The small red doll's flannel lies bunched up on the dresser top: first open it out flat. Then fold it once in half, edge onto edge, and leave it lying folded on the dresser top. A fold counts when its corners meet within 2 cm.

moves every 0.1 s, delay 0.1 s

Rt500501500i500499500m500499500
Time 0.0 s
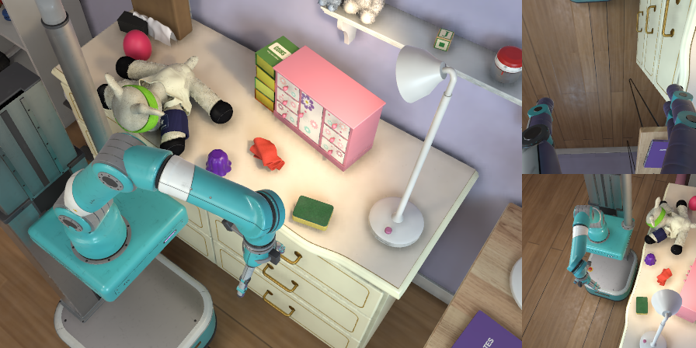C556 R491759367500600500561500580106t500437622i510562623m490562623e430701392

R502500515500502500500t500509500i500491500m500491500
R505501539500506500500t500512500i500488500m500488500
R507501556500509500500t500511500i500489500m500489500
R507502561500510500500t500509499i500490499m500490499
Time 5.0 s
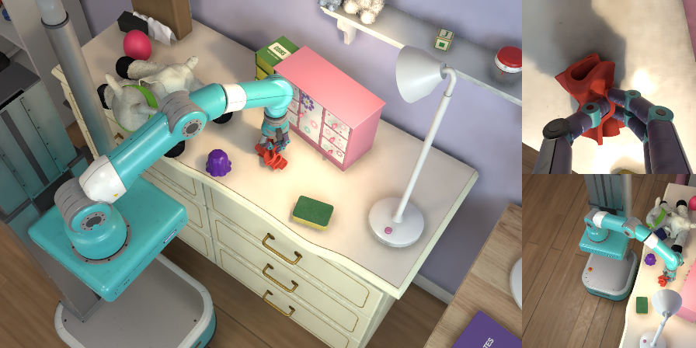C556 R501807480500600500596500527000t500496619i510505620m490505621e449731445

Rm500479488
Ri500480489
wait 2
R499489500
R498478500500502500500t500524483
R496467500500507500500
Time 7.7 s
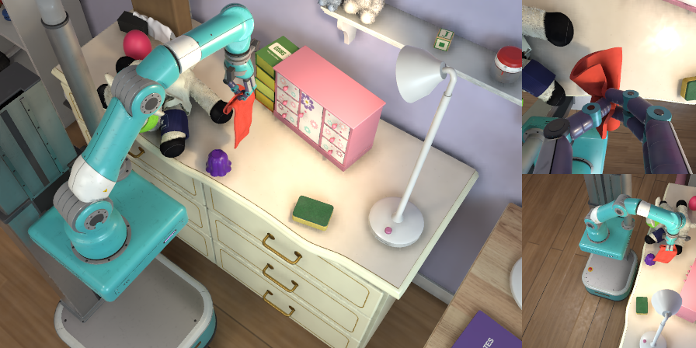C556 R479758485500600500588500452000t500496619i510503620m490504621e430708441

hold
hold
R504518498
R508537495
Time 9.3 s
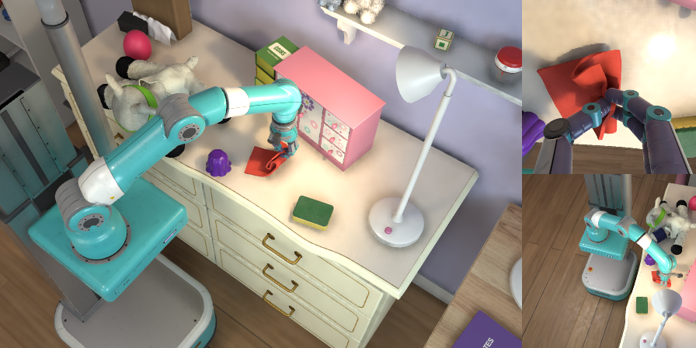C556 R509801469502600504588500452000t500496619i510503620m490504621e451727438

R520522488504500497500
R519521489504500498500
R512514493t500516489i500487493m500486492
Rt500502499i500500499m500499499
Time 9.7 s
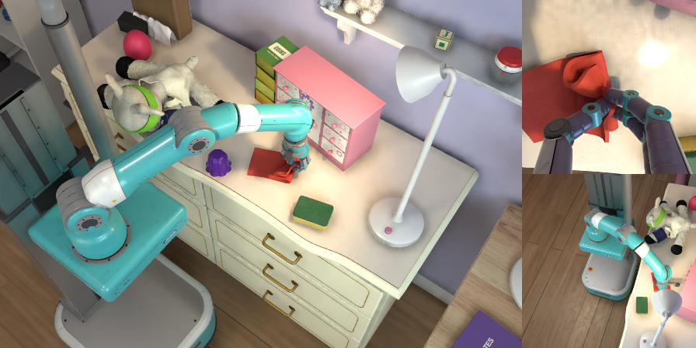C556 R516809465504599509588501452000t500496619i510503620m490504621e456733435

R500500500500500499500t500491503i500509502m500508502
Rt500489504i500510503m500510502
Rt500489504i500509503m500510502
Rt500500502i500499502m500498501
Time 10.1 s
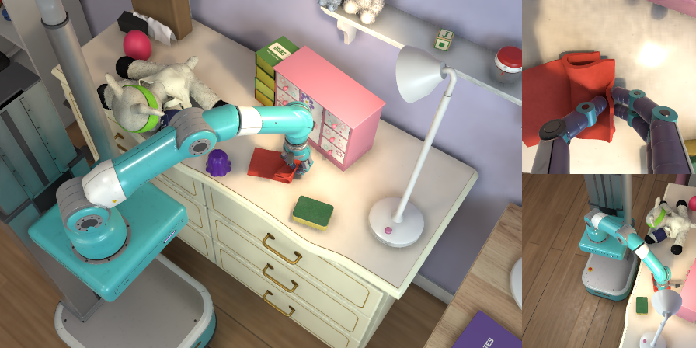C556 R516809465505599509588500452011t500487622i510512623m490512623e455733435

R500499500t500504500i500496500m500496500
R500498500t500506500i500494500
Rt500506499i500493499m500494499
Rt500506500i500494500m500495500
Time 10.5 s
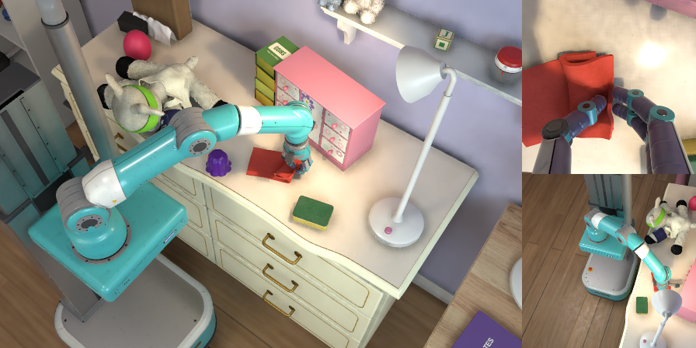C556 R516809465505599509588500452003t500491622i510508624m490508623e455733435

Rt500506500i500494500m500495500
Rt500505500i500494500m500495500
Rt500507499i500494499m500494499
Rm500493499
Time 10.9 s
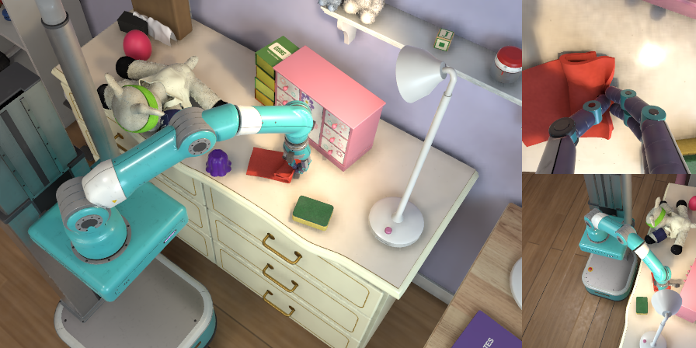C556 R516809465505599509588500452000t500495624i510502624m490506624e455733435

Rt500510495i500493496m500492496
Rt500522486i500483491m500481490
Rt500532475i500475484m500472483
Rt500532474i500476483m500471481
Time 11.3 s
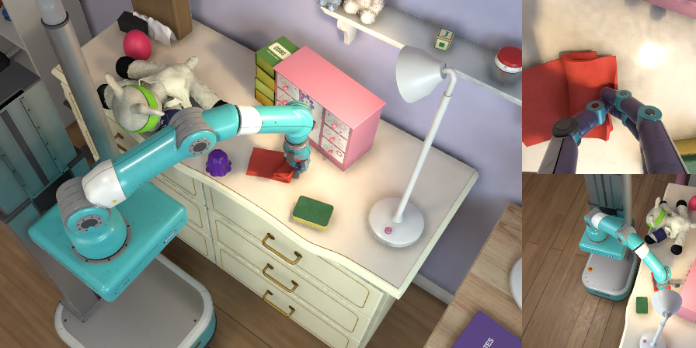C556 R516809465505599509588500452000t500502620i510494620m490504624e455733435

Rt500527478i500480486
Rt500524479i500488491
hold
hold
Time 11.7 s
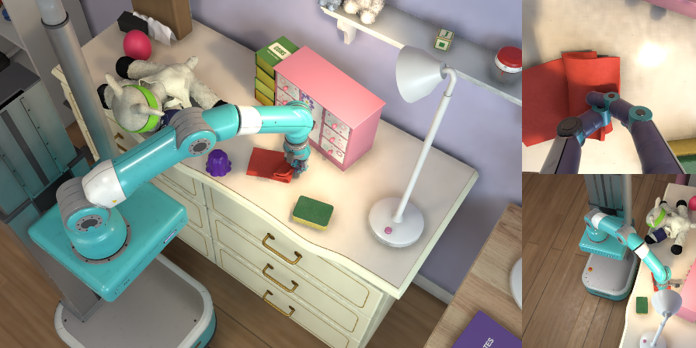C556 R516809465505599509588500452000t500505620i510486615m490505624e455733435

Rt500524479m500471481
Rt500514488m500485490
Rt500513490m500488492
Rm500488493
Rm500488492
R501496499t500514488
R503490498t500515487
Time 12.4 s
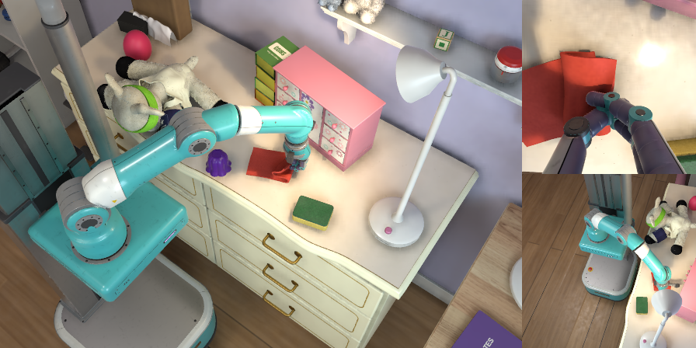C556 R516809465505599509588500452000t500513615i510486616m490490617e455733435

R506484496500500498500
R508482495500501495500t500514488
R507485495501501494500t500513488m500487491
R504492497i500489492
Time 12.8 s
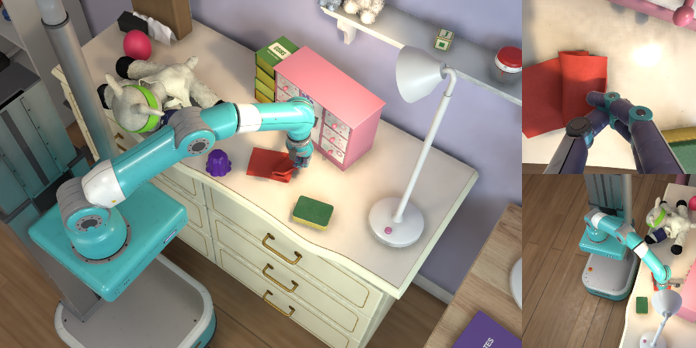C556 R519802463510599509587496452000t500514614i510487616m490490617e454729433

hold
hold
Rt500482508i500516507m500513506
Rt500482509
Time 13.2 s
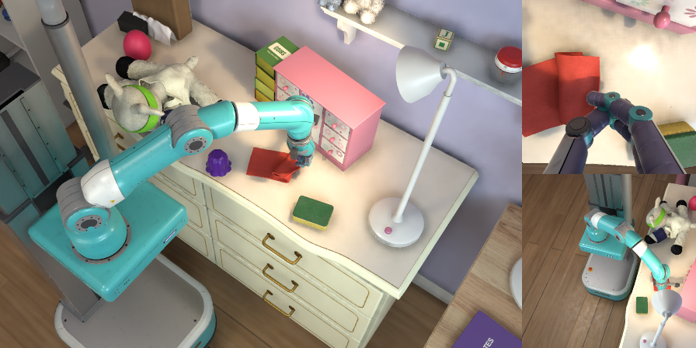C556 R519801463511599510587495451000t500514614i510487616m490490617e454729433

Ri500515505m500512504
Rm500510503
Rt500487507
Ri500511505
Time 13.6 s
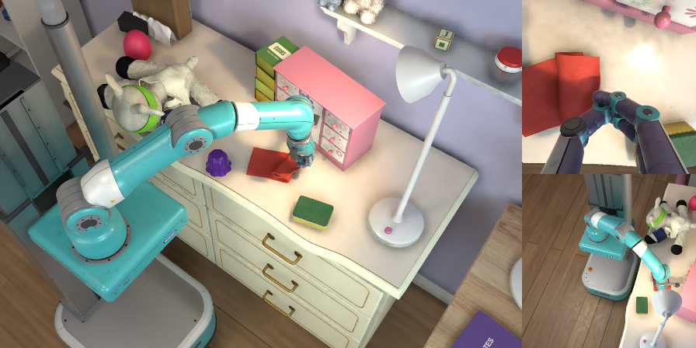C556 R519801463511599510587495451000t500509617i510493617m490495618e454729433

Rt500484507i500514506m500512505
Rt500477507i500520506m500519505
Rt500473506i500522505m500523504
Rt500475505i500522503m500522503
Rt500479504i500519503
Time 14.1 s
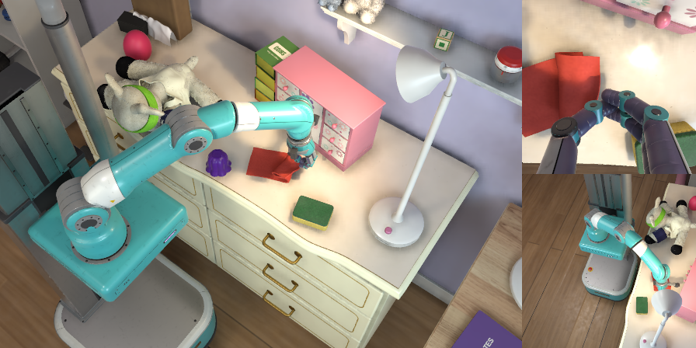C556 R519801463511599510587495451004t500491621i510508621m490510622e454729433

Rm500509501
Ri500505501
hold
hold
R500501500
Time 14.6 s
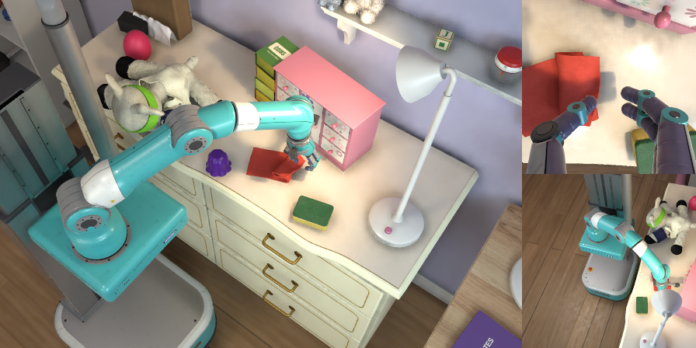C556 R519801463511599510587495451024t500480623i510519622m490519622e454729433

R498505504504503504500
R495511508508507508500
R495515507507506507500
R497515505504503503500m500500501
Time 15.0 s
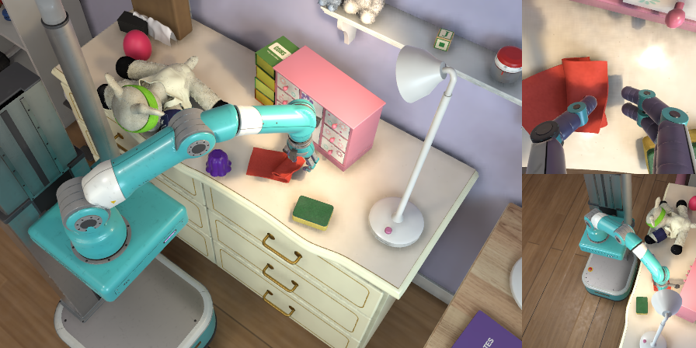C556 R518806466504598517584506446024t500480622i510519623m490519622e456732433

R499515502
R500514500
R500509499m500499500
R499504500
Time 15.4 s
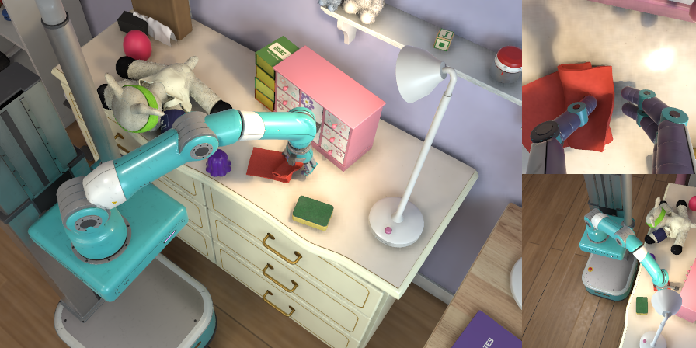C556 R517810466504598518583507445024t500480622i510519623m490519623e457734433

hold
R500500500
Rt500504500i500498501m500496500
Rt500505500i500491501m500495500
Rt500505500i500496500m500495500
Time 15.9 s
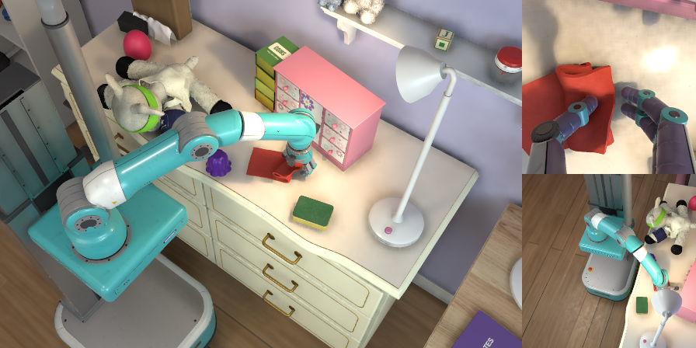C556 R517810466504598518583507445019t500483622i510517623m490516623e457734433

Rt500505500i500494500m500495500
Rt500501500i500499500m500499500
Rt500512495i500490497m500491497
Rt500523487i500480491m500482491
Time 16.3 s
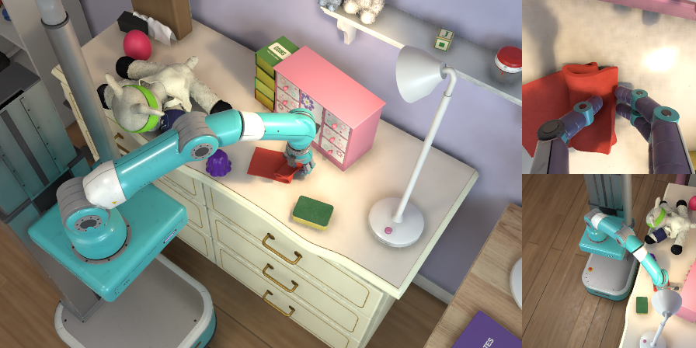C556 R517810466504598518583506445004t500491620i510509622m490510622e457734433

Rt500527484i500478489m500479490
Rt500521487i500482491m500482491
R500499500t500520486i500485491m500480489
R500497500t500520486m500479489
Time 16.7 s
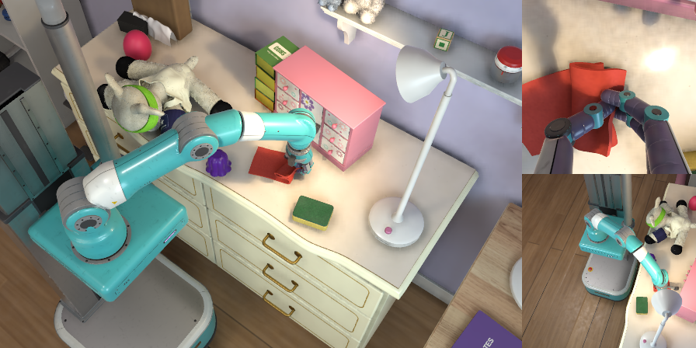C556 R517810466504598518583506445000t500499617i510499618m490506620e457734433

Ri500486492
Rt500519486m500479489
Rt500519486
Rm500478489
Rm500478488
Rt500520485
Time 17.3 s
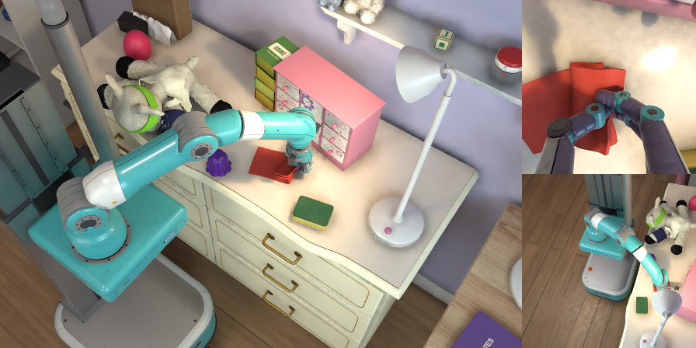C556 R517810466504598518583506445000t500500617i510495617m490506621e457734433

R500499500i500488493
R499490500504501498500
R498478500507500495500
R494467501
R491462504499499500500m500477488
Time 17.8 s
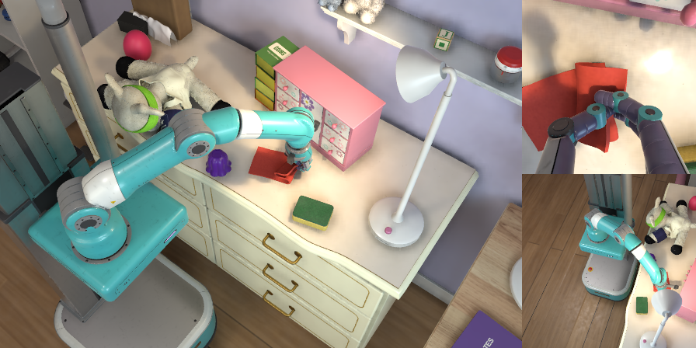C556 R517804466508597524584506445000t500502616i510493617m490506621e453726431

R487459508495498502500m500477487
R485459509493498503500
R483460509492498504500
R481462510491498504500
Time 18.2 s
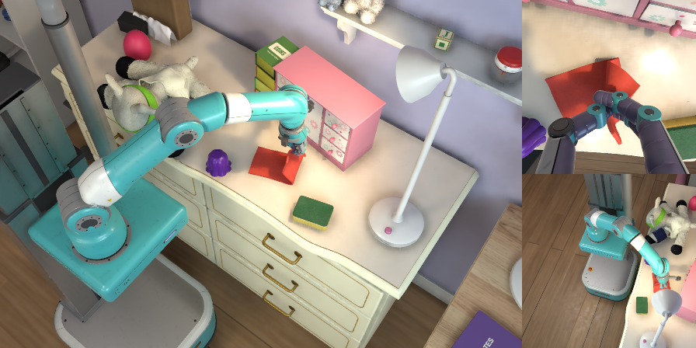C556 R511787469506598517585504447000t500502616i510493616m490505621e448720433

R479464512492498503500
R478467512493498503500t500519486
R477469512495498502500
R476471513496498502500
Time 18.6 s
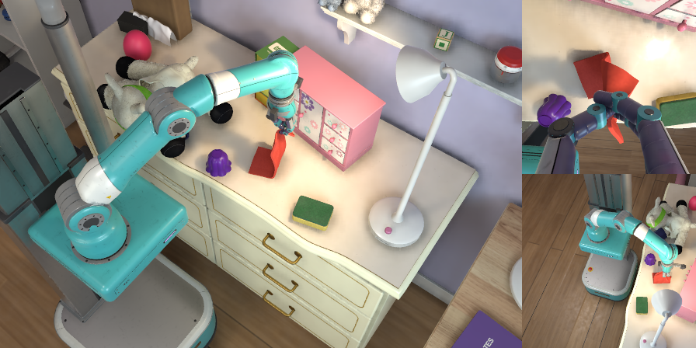C556 R503772473502600507586502449000t500502616i510493616m490506621e443717437

R474475513496498501500i500490493
R475479513496498501500t500519485
R476485512
R478489511
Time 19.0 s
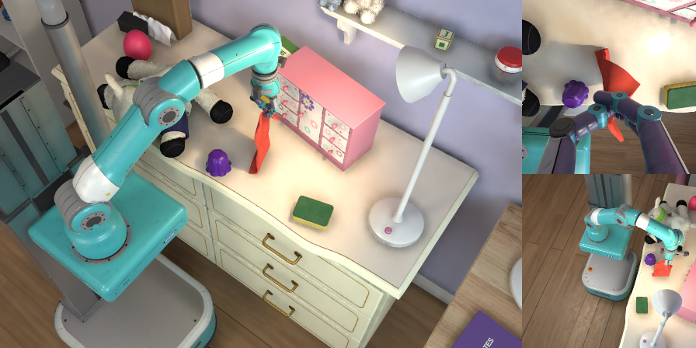C556 R492762479501600502587500451000t500502617i510493616m490506621e437713440

R479492510499500501500
R479494510
R479494510
R480494510499499500500
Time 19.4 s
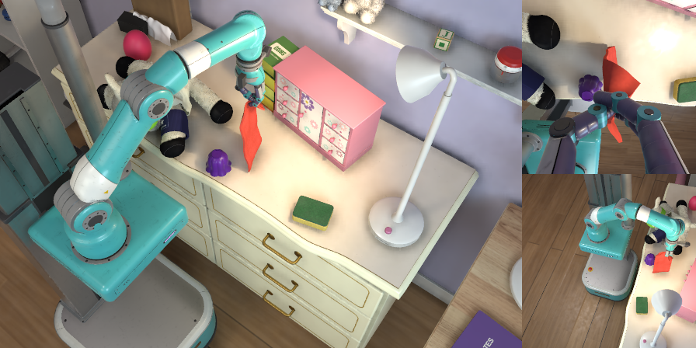C556 R483759483500600501587500451000t500502617i510492616m490506621e432709441

R487496507
R495499503
R499500500500500501500
R500500499
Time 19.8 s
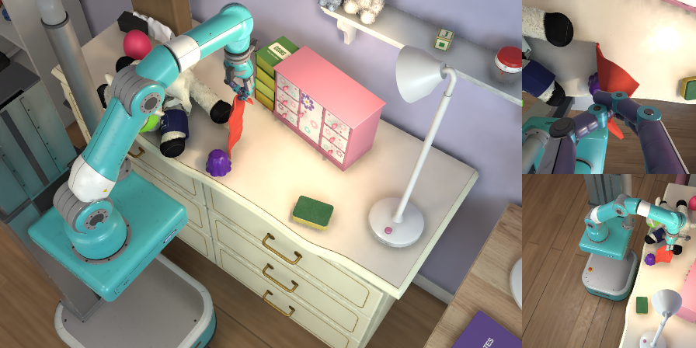C556 R479758485500600500588499452000t500502617i510492616m490506621e430708442

hold
hold
hold
hold
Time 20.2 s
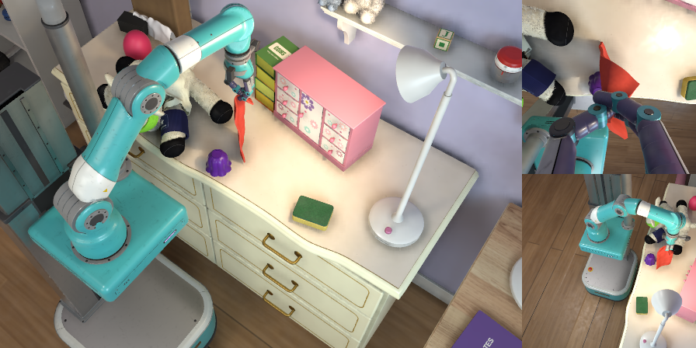C556 R479758485500600500588500452000t500502617i510492616m490506621e430708441

hold
hold
R500495500
R500490500
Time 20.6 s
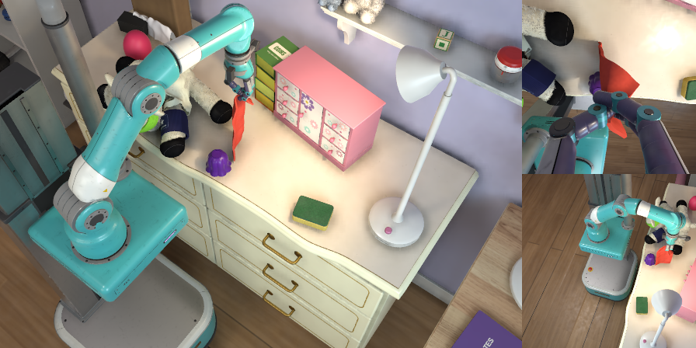C556 R479757485500600500588500452000t500502617i510492616m490506621e430708442

R500488500
R500489500
R500493500
hold
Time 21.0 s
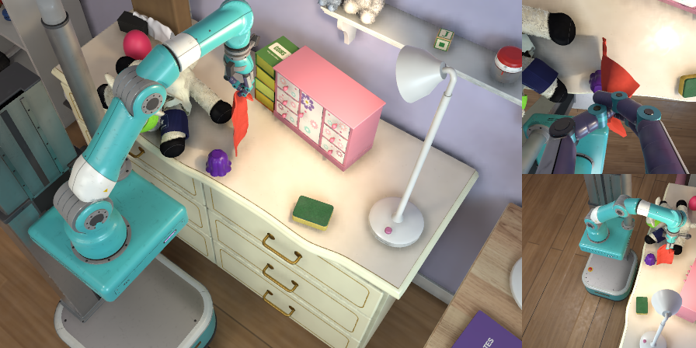C556 R479753485500600500588500452000t500502617i510492616m490506621e431709442

hold
hold
hold
hold
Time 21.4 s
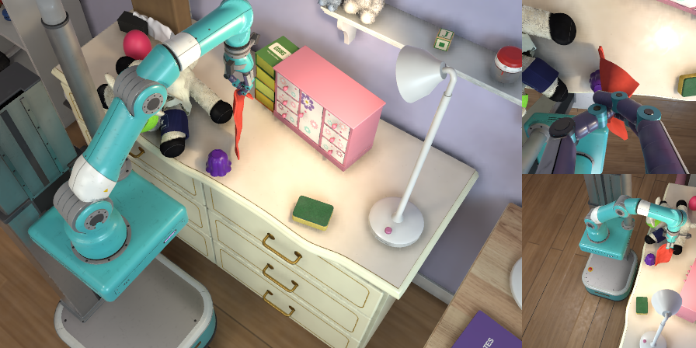C556 R479753485500600500588500452000t500502617i510492616m490506621e431709442

hold
hold
hold
hold
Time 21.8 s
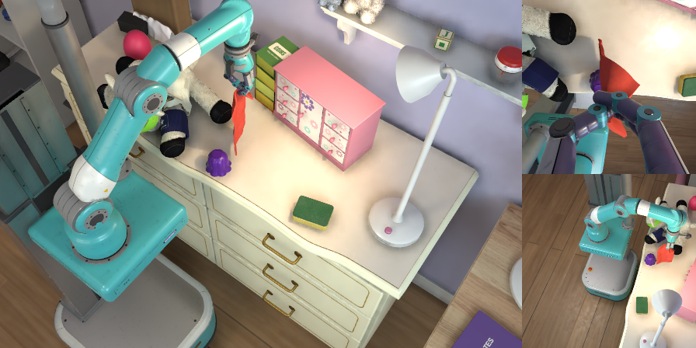C556 R479753485500600500588500452000t500502617i510492616m490506621e431709442

hold
hold
hold
hold
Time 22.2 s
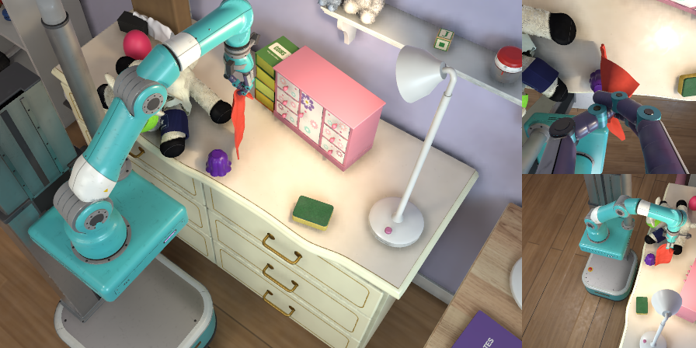C556 R479753485500600500588500452000t500502617i510492616m490506621e431709442

hold
hold
hold
hold
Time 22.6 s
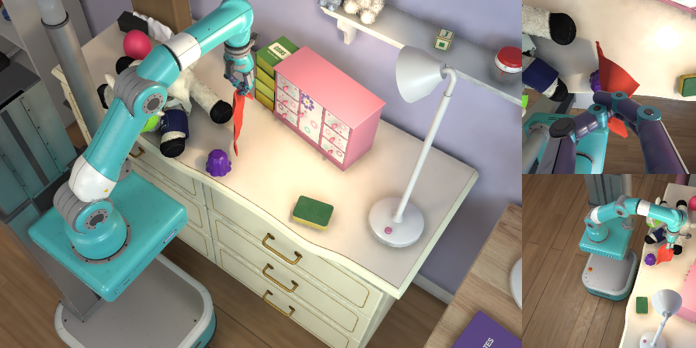C556 R479753485500600500588500452000t500502617i510492616m490506621e431709442

hold
hold
hold
hold
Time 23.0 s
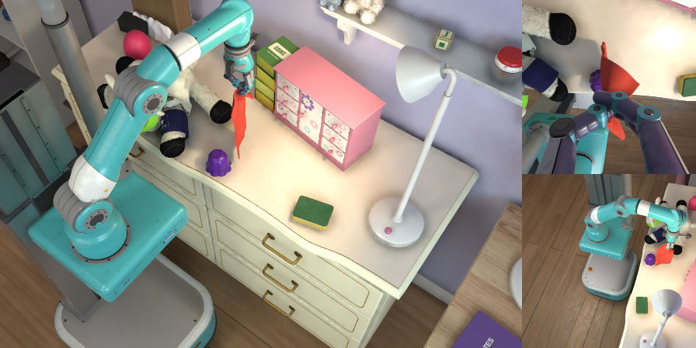C556 R479753485500600500588500452000t500502617i510492616m490506621e431709442

hold
hold
hold
hold
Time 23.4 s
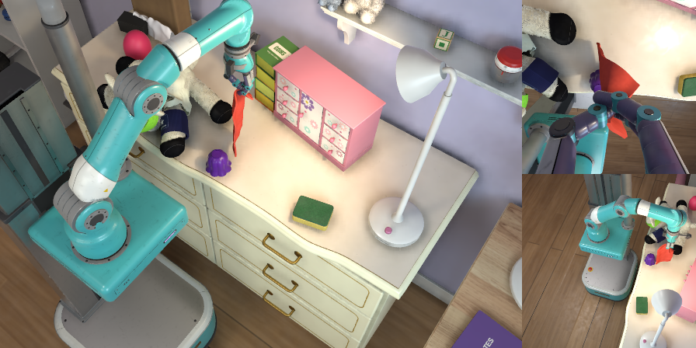C556 R479753485500600500588500452000t500502617i510492616m490506621e431709442

hold
hold
hold
hold
